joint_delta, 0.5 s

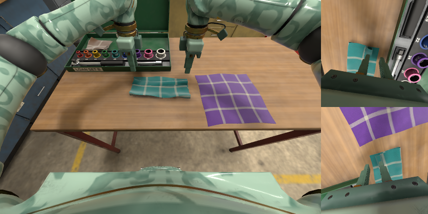R joints 108 24 -91 82 139 -117 11, 555 -113 73, -12 0 -99, -99 6 12, 28. L joints 99 21 -75 78 137 -134 13, 566 113 74, -11 1 -99, 99 -6 -11, 28. Torso joints 218. Base. Head 0 60. Camera 187 0 384, 50 0 -87, 0 -100 0

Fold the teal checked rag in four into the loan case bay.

R508507503521487507509500 L494507520524487492516500 T501 B500500500
